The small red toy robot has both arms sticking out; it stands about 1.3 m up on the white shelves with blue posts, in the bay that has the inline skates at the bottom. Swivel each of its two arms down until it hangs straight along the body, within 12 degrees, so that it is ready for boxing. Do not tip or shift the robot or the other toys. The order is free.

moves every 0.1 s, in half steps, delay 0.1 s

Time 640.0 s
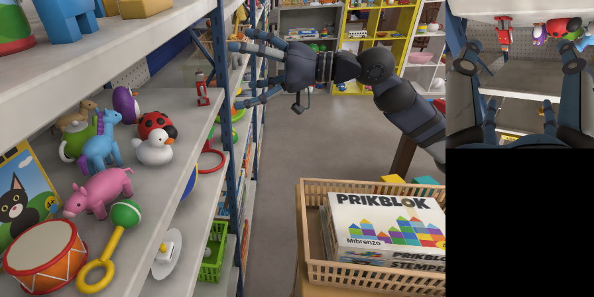C533 R513549399406504535473429435150t500414647i586500647m500586647r414500647e618591360

hold
hold
hold
hold
hold
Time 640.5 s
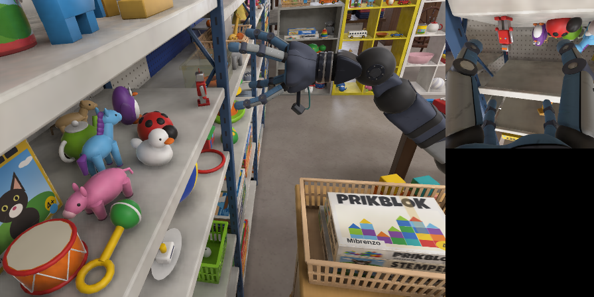C533 R513549399406504535473429435150t500414647i586500647m500586647r414500647e618591360

hold
hold
hold
hold
hold
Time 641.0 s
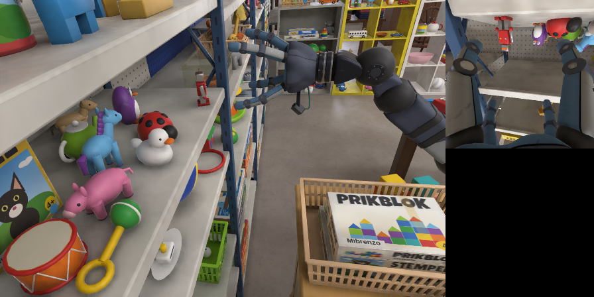C533 R513549399406504535473429435150t500414647i586500647m500586647r414500647e618591360

done
